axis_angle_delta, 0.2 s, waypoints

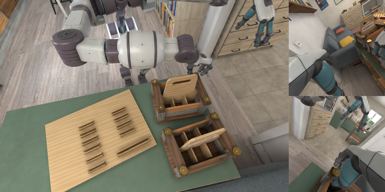R 711 232 914, 0 2 -100, 6 100 2, 38, tips 21 29 153, 34 86 155, 9 88 155. L 679 498 1046, 0 1 -100, -100 -1 0, 119, tips 21 14 152, 30 -130 154, 6 -130 154. Camera 1088 -155 1523, -49 11 -86, 34 94 -7

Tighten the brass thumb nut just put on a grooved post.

right position: 0.0 0.0 0.0; rotation: -0.40 0.67 0.62 0.5; gripper: 2.9; thumb: 0.0 0.4 -0.1; index: -0.1 -0.3 -0.1; middle: 0.0 -0.3 -0.1
left position: 0.1 -0.1 0.0; rotation: -0.68 0.34 -0.64 0.5
